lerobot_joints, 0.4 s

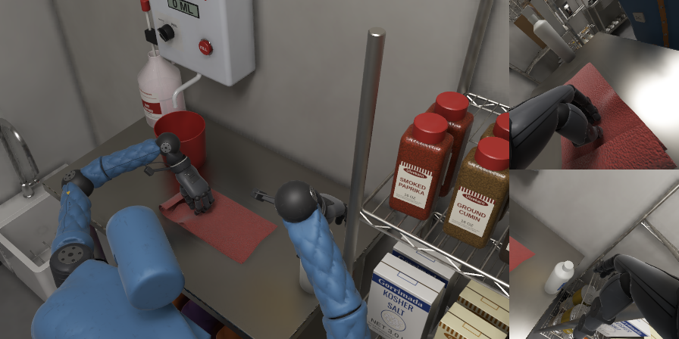R joints 161 48 -79 92 -74 115 -131, 415 -275 1266, 0 0 -100, 100 0 0, 96, tips 17 -13 122, 29 106 124, 6 107 125, -18 107 121. L joints 98 57 -67 101 115 -84 -44, 521 241 918, 0 5 -100, 0 100 5, 10, tips 16 -33 123, 25 -59 124, 6 -61 124, -14 -61 121. Torso joints 192. Camera -200 -662 2116, 55 49 -68, 64 -77 -4
{"right_j1.pos": 161.5, "right_j2.pos": 48.4, "right_j3.pos": -79.0, "right_j4.pos": 92.0, "right_j5.pos": -74.0, "right_j6.pos": 115.4, "right_j7.pos": -131.4, "right_grip.pos": 100, "right_thumb_x.pos": 16.8, "right_thumb_y.pos": -12.7, "right_thumb_z.pos": 121.9, "right_index_x.pos": 29.1, "right_index_y.pos": 105.9, "right_index_z.pos": 123.5, "right_middle_x.pos": 5.6, "right_middle_y.pos": 107.0, "right_middle_z.pos": 124.6, "right_ring_x.pos": -18.0, "right_ring_y.pos": 106.8, "right_ring_z.pos": 121.1, "left_j1.pos": 97.9, "left_j2.pos": 57.4, "left_j3.pos": -67.0, "left_j4.pos": 101.0, "left_j5.pos": 114.5, "left_j6.pos": -83.6, "left_j7.pos": -44.3, "left_grip.pos": 11, "left_thumb_x.pos": 16.4, "left_thumb_y.pos": -33.2, "left_thumb_z.pos": 123.5, "left_index_x.pos": 24.6, "left_index_y.pos": -58.6, "left_index_z.pos": 124.1, "left_middle_x.pos": 5.6, "left_middle_y.pos": -61.0, "left_middle_z.pos": 124.1, "left_ring_x.pos": -13.9, "left_ring_y.pos": -61.5, "left_ring_z.pos": 121.2, "t1.pos": 192.3}

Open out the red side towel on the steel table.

{"right_j1.pos": 161.5, "right_j2.pos": 48.3, "right_j3.pos": -79.0, "right_j4.pos": 91.9, "right_j5.pos": -74.0, "right_j6.pos": 115.4, "right_j7.pos": -131.5, "right_grip.pos": 100, "right_thumb_x.pos": 16.8, "right_thumb_y.pos": -12.7, "right_thumb_z.pos": 121.9, "right_index_x.pos": 29.1, "right_index_y.pos": 105.9, "right_index_z.pos": 123.5, "right_middle_x.pos": 5.6, "right_middle_y.pos": 107.0, "right_middle_z.pos": 124.6, "right_ring_x.pos": -18.0, "right_ring_y.pos": 106.8, "right_ring_z.pos": 121.1, "left_j1.pos": 97.6, "left_j2.pos": 57.8, "left_j3.pos": -67.0, "left_j4.pos": 100.9, "left_j5.pos": 114.6, "left_j6.pos": -83.8, "left_j7.pos": -45.0, "left_grip.pos": 26, "left_thumb_x.pos": 16.4, "left_thumb_y.pos": -27.8, "left_thumb_z.pos": 123.6, "left_index_x.pos": 25.8, "left_index_y.pos": -70.5, "left_index_z.pos": 125.0, "left_middle_x.pos": 5.6, "left_middle_y.pos": -66.8, "left_middle_z.pos": 124.3, "left_ring_x.pos": -13.9, "left_ring_y.pos": -64.7, "left_ring_z.pos": 121.2, "t1.pos": 192.1}
